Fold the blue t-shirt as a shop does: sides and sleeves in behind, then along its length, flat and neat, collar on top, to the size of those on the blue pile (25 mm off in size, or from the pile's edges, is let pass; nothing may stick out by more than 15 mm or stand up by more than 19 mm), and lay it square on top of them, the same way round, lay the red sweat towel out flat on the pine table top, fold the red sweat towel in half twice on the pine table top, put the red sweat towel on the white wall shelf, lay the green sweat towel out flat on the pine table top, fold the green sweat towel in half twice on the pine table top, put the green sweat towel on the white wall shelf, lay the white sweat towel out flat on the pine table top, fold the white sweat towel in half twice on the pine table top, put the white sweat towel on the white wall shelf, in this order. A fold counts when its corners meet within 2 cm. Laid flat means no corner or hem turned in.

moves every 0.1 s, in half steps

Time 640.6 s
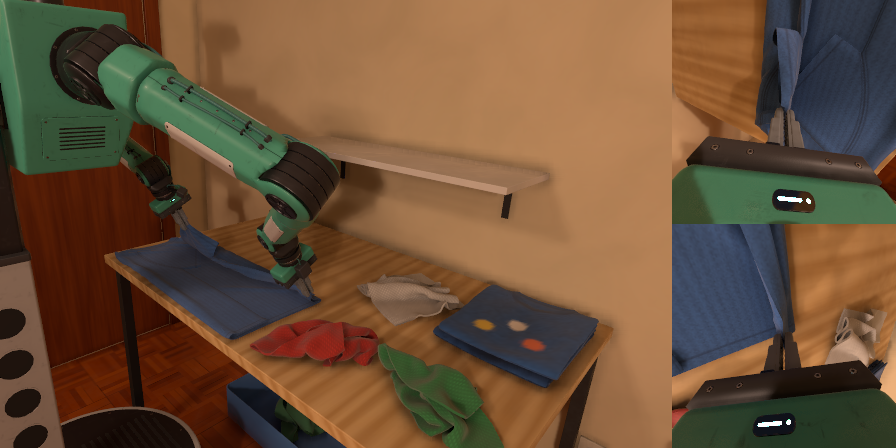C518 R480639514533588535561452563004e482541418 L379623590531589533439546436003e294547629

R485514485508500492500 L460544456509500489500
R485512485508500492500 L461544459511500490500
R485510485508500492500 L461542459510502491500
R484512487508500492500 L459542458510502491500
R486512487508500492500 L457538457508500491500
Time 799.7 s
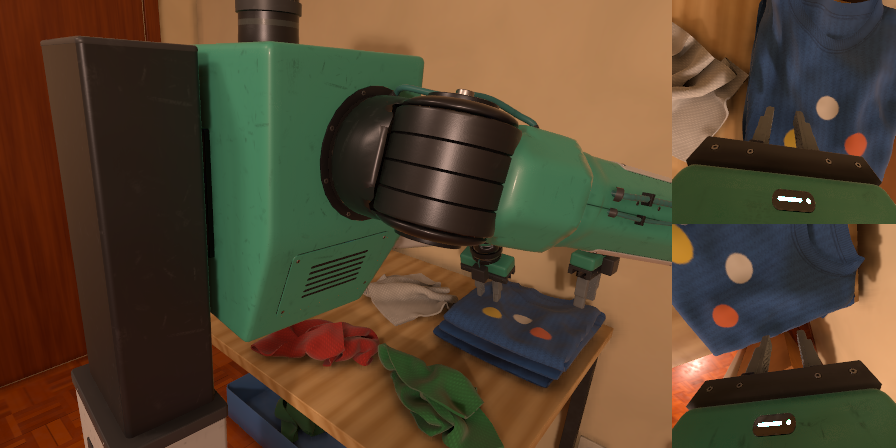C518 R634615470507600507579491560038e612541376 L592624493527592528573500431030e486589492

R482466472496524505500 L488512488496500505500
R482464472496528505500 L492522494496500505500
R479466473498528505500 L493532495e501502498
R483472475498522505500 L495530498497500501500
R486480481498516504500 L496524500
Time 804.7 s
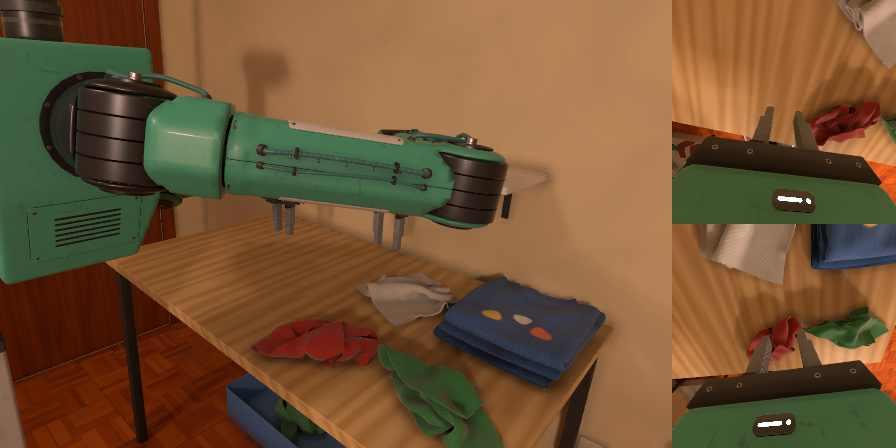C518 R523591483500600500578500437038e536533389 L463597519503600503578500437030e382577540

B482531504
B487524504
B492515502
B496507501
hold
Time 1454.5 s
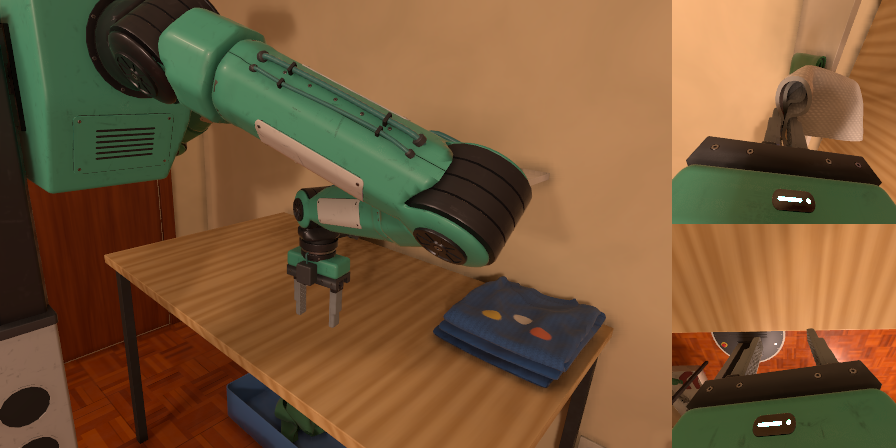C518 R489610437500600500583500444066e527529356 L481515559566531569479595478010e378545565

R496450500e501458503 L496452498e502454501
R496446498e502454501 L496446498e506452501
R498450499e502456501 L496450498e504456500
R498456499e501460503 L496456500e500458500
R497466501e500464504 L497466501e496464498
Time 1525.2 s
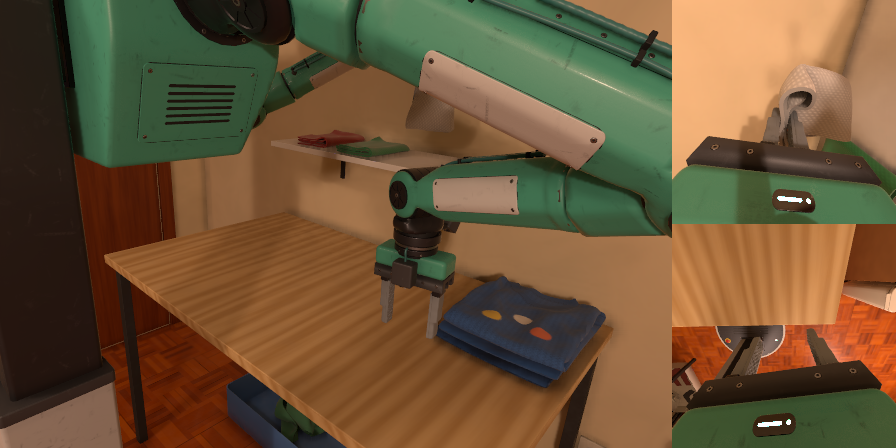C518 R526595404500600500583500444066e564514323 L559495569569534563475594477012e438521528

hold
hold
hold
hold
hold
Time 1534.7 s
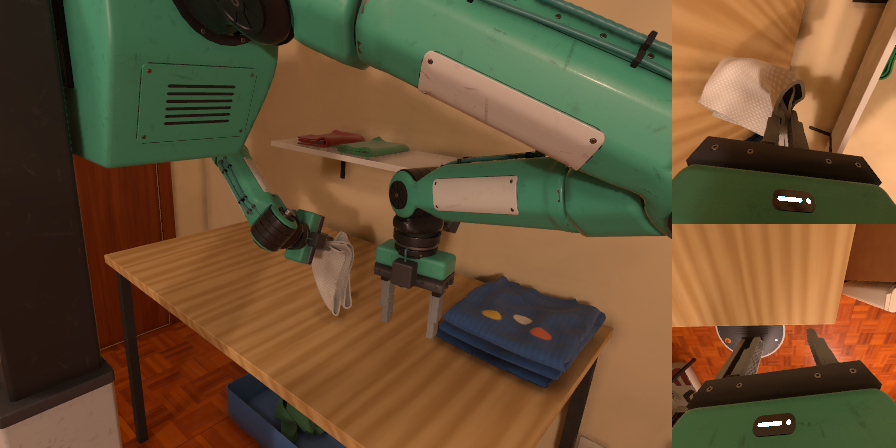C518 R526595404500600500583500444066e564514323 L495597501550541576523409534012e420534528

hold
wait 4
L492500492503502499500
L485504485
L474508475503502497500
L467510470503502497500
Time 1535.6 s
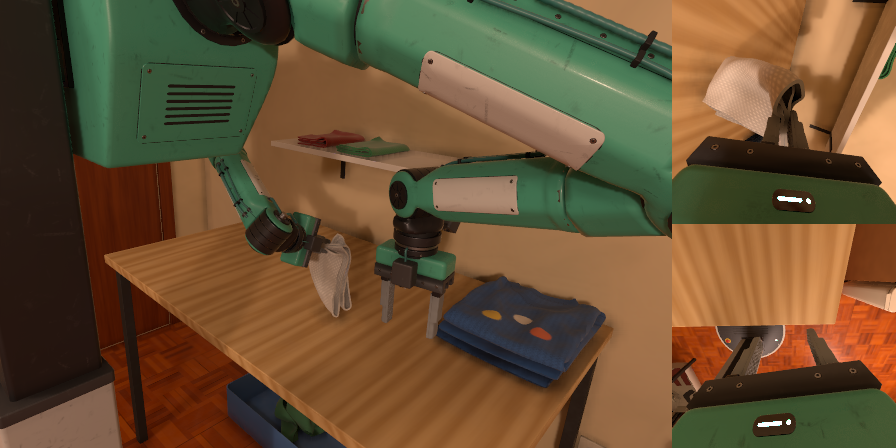C518 R526595404500600500583500444066e564514323 L492598498551540576523409533012e419536527

L466512468503502497500
L468514469505502498500
L470514469505502498500
L470514469
L468516469503502497500
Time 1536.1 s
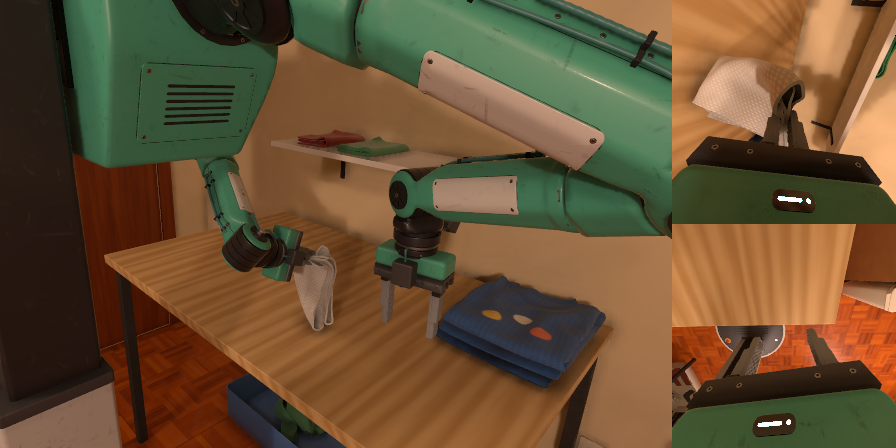C518 R526595404500600500583500444066e564514323 L484602490553538576522407531012e417542523

L468518469505504498500e477530479
L468520469505504498500e460538476
L469520471503504497500e457538475
L471522472503504497500e458536475
L471524472503504497500e459534473
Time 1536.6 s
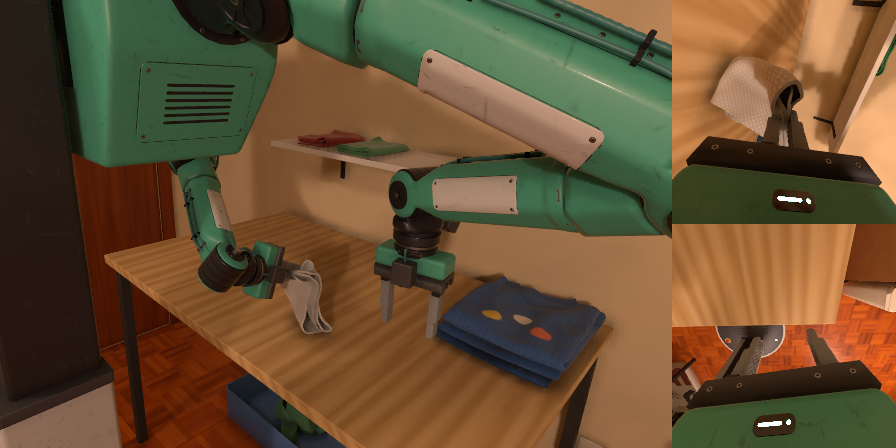C518 R526595404500600500583500444066e564514323 L476608482556535575521406528012e408551516

L473526473505504498500e462530472
L474528474506506496500e470526474
L474528474504506495500e472524475
L474530475503506497500e468524473
L475532476503504497500e473522473
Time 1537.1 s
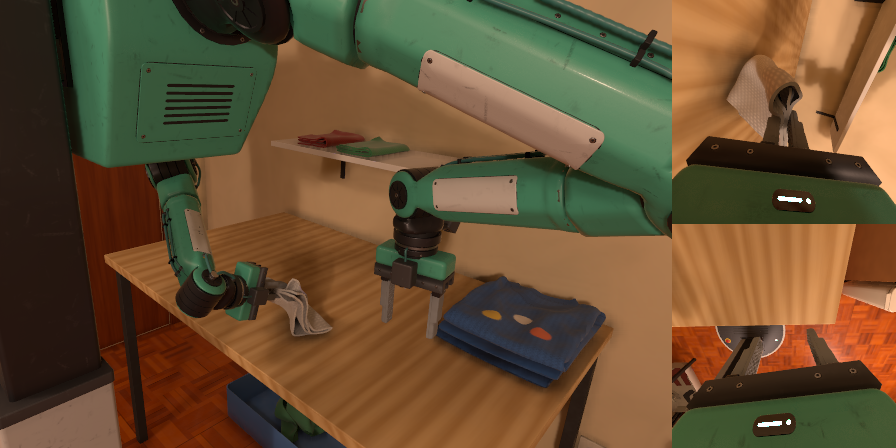C518 R526595404500600500583500444066e564514324 L470616475560531574520405524012e399559508

L477532477504504495500e473522471
L477532477506506496500e468522469
L477534479505506498500
L478536480503506497500
L480536480503504497500
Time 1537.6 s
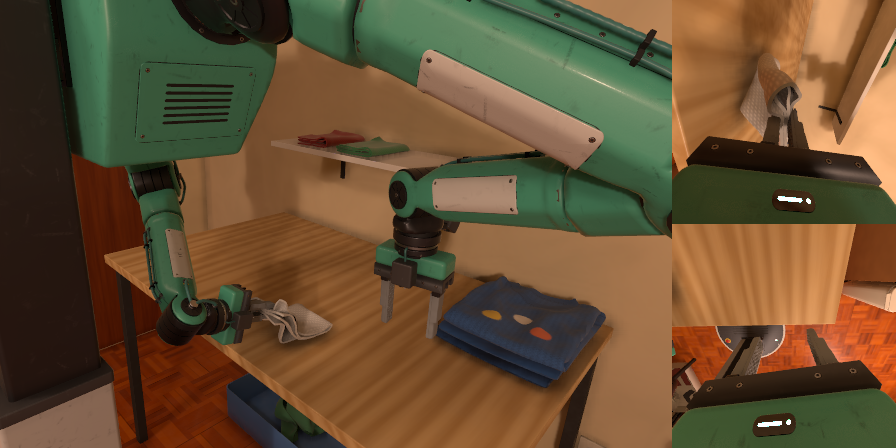C518 R526595404500600500583500444066e564514324 L464626469564527572518404520012e393564501

L480536480504504495500e483518469
L481538483504504495500e472520464
L481538483503504497500
L483536484503502497500
L486530487503502497500
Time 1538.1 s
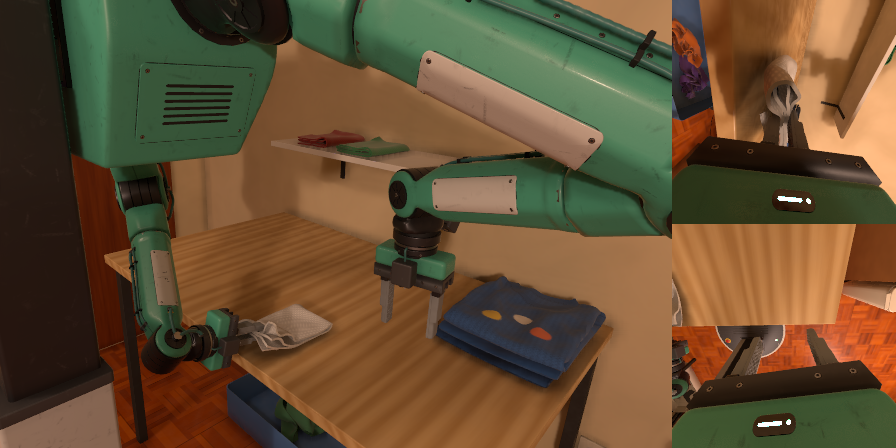C518 R526595404500600500583500444066e564514324 L460636464567522571515403516012e389569492

L491522492
L493510497503502499500
L496502498
hold
hold
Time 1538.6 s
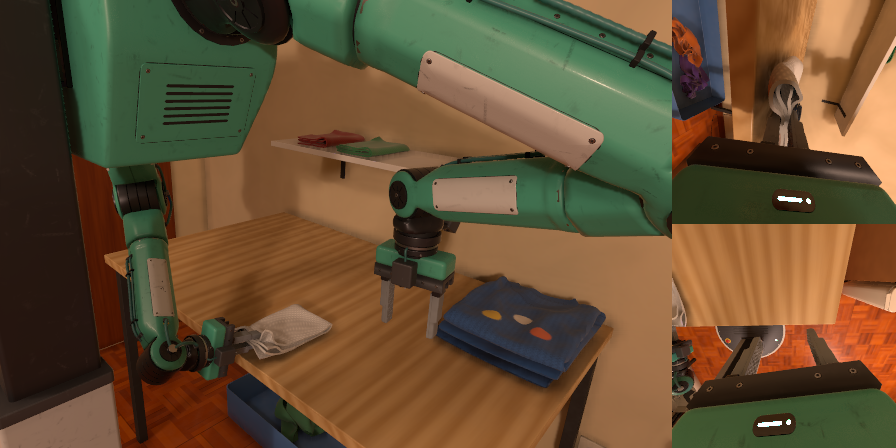C518 R526595404500600500583500444066e564514324 L459640463568521570515402515012e389570489

hold
hold
L502500501
hold
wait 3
L498498499500500500517
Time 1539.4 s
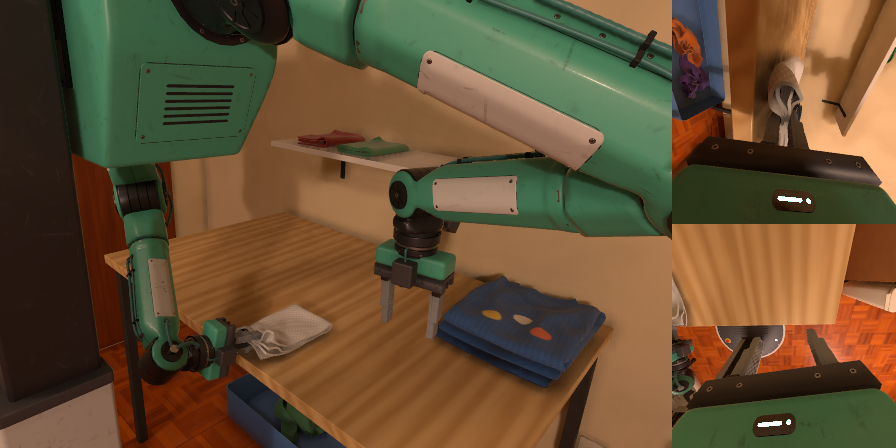C518 R526595404500600500583500444066e564514324 L459640463568521570515402515012e389570489

hold
L497498501
hold
hold
L498496499
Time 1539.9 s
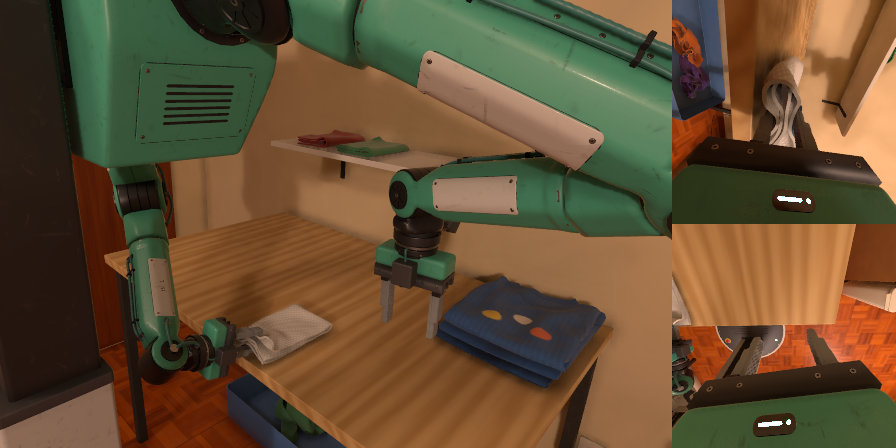C518 R526595404500600500583500444066e564514324 L459640463568521570515402515029e389570489

hold
L496496498
L496496498
hold
L497498501
L497498501
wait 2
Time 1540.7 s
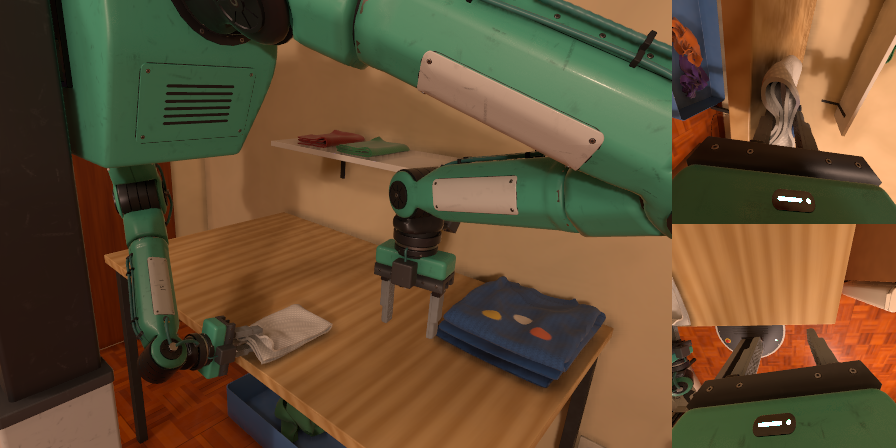C518 R526595404500600500583500444066e564514324 L459639463568521570515402515029e389570490

L493498495
L491498492
L486500487501500498500
L481500483e482506481
L480498480501500498500e475506478
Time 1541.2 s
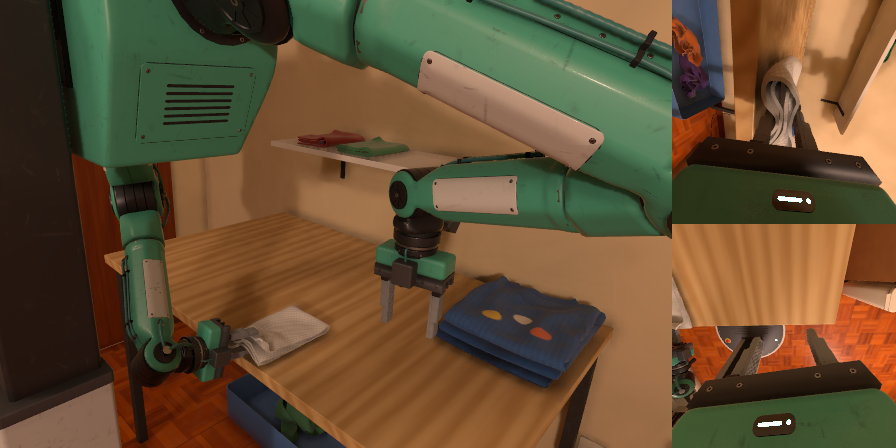C518 R526595404500600500583500444066e564514324 L457639460568521571514402515029e387571487

L478498480501500498500e478506480
L480498480503500497500e486506483
L479498482503500497500
L482498481503500497500
L480498480e483506479
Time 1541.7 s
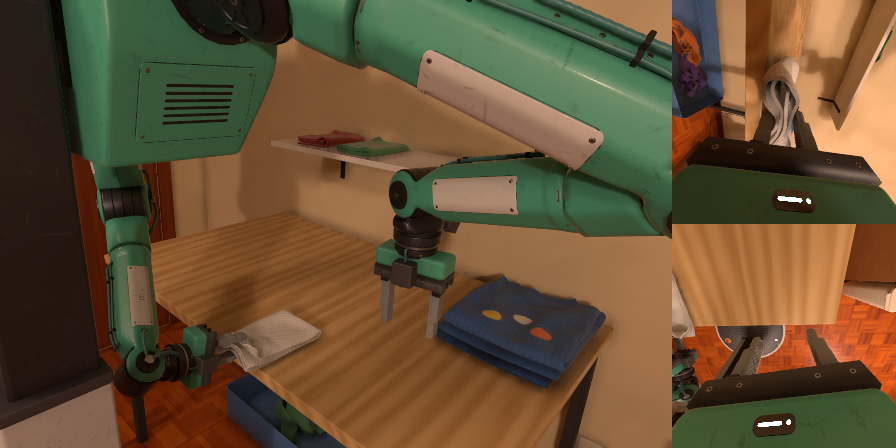C518 R526595404500600500583500444066e564514324 L452639455568518571512402512029e383572482

L480496480502500496500e477506477
L479498482502500496500e479504478
L484498487503500497500
L488498488
hold
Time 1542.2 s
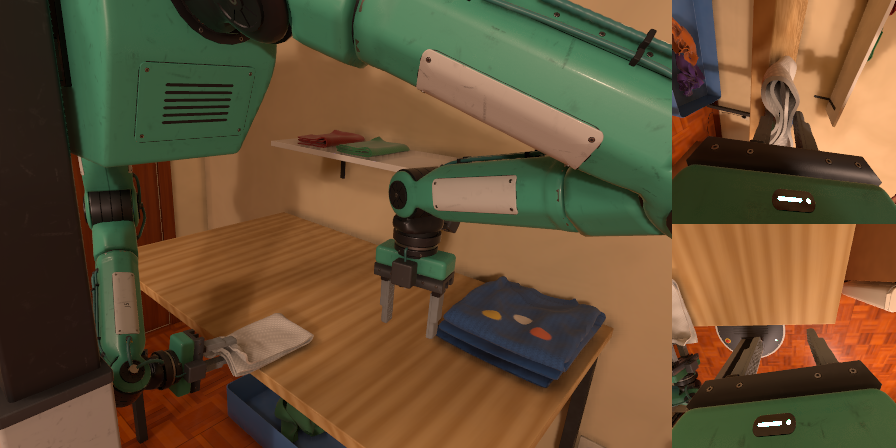C518 R526595404500600500583500444066e564514324 L447638451568515571510401510029e379573478

hold
hold
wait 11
L497492501500500500540
L497484501500500500540e483498504
L499480502501500498540e478498501
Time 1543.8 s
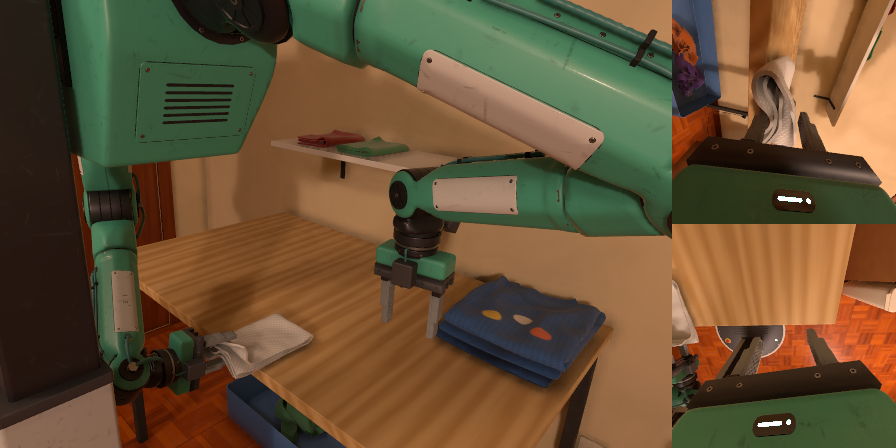C518 R526595404500600500583500444066e564514324 L448637451568515571511401510054e377573478

L499482502e481498503
L499488502e490498502
hold
L498498499500500500500
hold
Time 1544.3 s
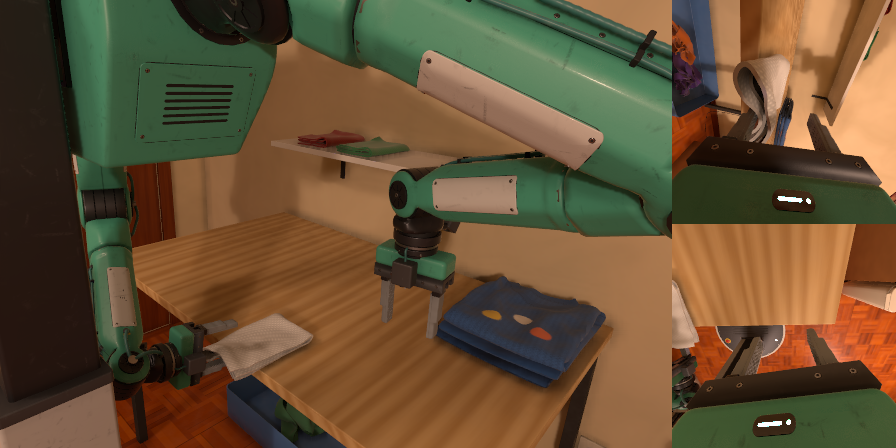C518 R526595404500600500583500444066e564514324 L448634451568514572510401510073e374573478

hold
hold
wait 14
L498510499500500500492
L496520498
L496522498500500500492
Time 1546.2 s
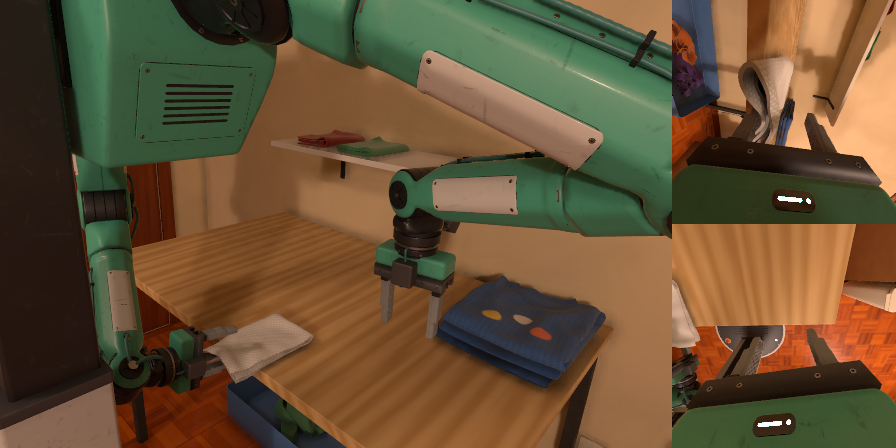C518 R526595404500600500583500444066e564514324 L448637451568514572510401510057e375573477

L496520498
L497512501500500500492
L497502501
L498498499500500500492
hold
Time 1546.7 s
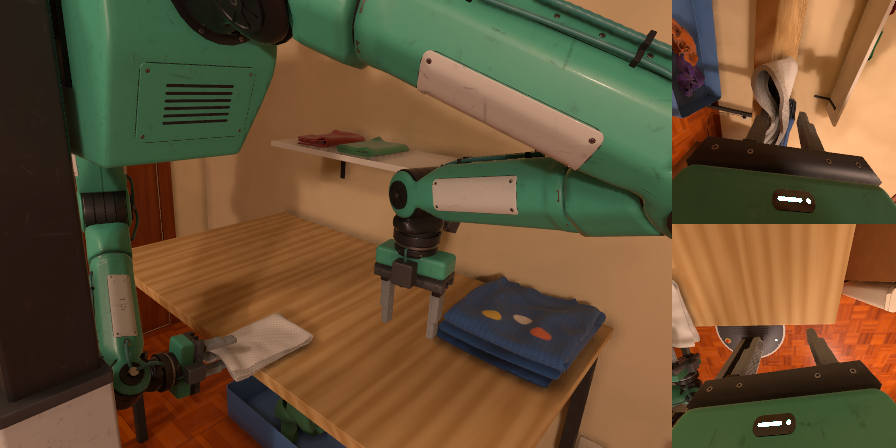C518 R526595404500600500583500444066e564514324 L448639451568514572510401510040e376573476

L498500499498500499492
hold
L497502501500500500492
L497504501
L496506498500500500492
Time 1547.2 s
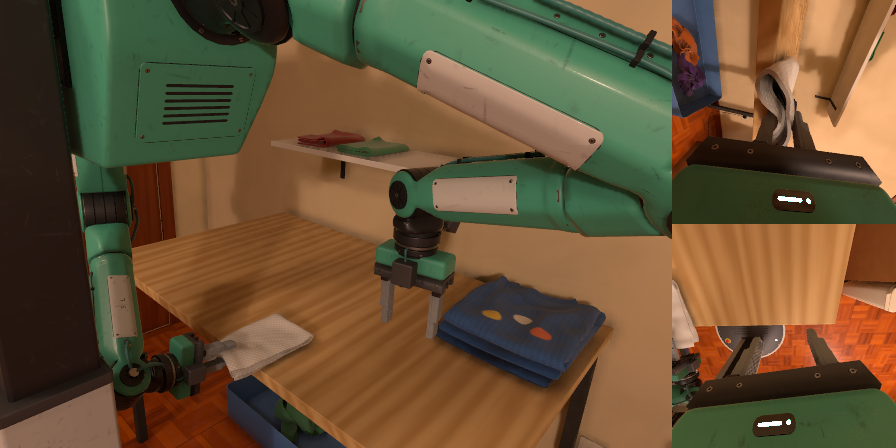C518 R526595404500600500583500444066e564514324 L448640451568515571510401511017e376574475

L496506498
L498504499501500498493
L498502499
L498500499500500500495
hold
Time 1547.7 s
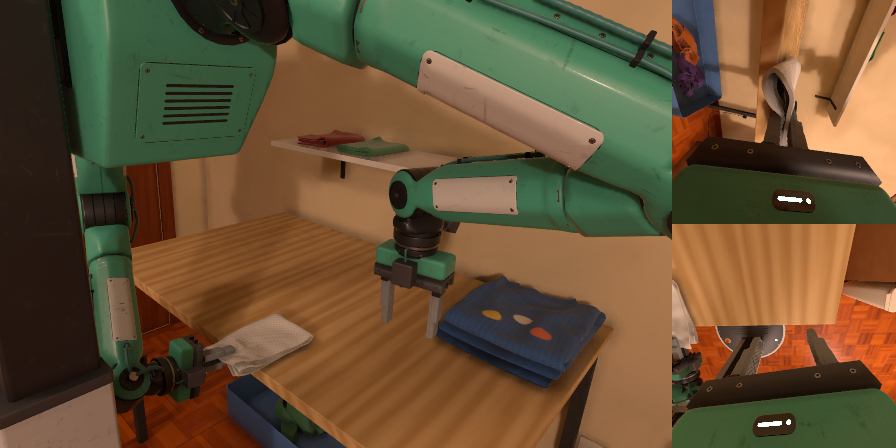C518 R526595404500600500583500444066e564514324 L447641451568514571510401510010e376574474

hold
hold
L497500501500500500496
hold
L498498499
L498498499
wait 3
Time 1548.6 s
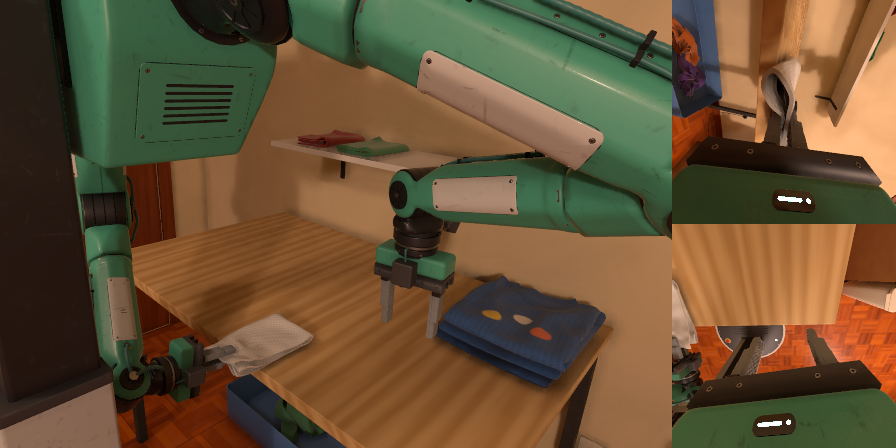C518 R526595404500600500583500444066e564514324 L447641451568514571510401510010e376574474

L497488501
L499476502499500497500
L502462505497500497500
L504452511497498497500
L506446511497498497500
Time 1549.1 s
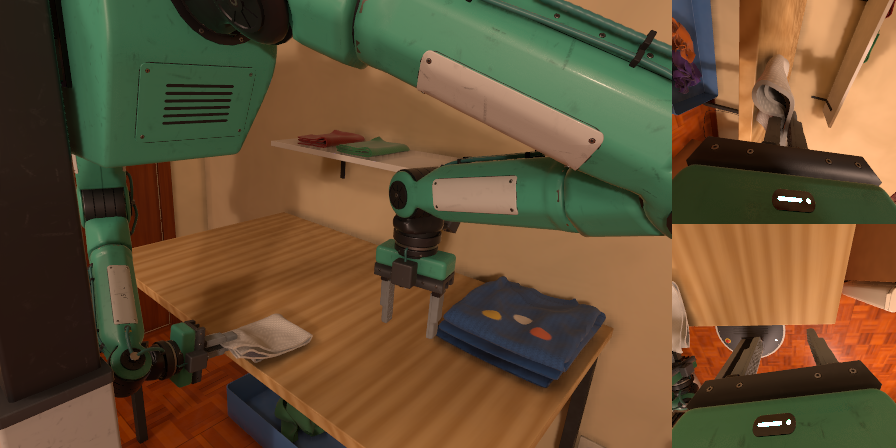C518 R526595404500600500583500444066e564514324 L448632452568515572508401513010e374572479

L508444512495498496500e496488535
L513442516495500498500
L516442518492500499500
L519440521492498499500
L520440524492498499500
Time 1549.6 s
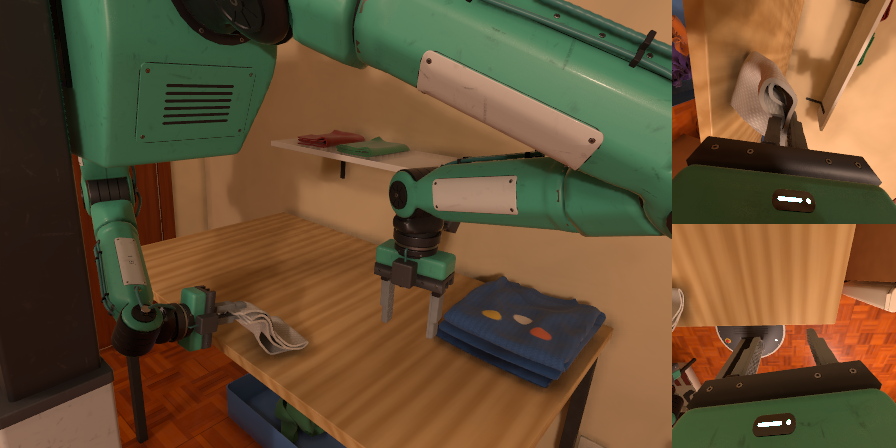C518 R526595405500600500583500444066e564514324 L453616457567519571508402519010e372568489

L523438527490498498500
L525440528490498498500
L529442532490498498500e507482538
L533444534488498497500
L537442540486498496500
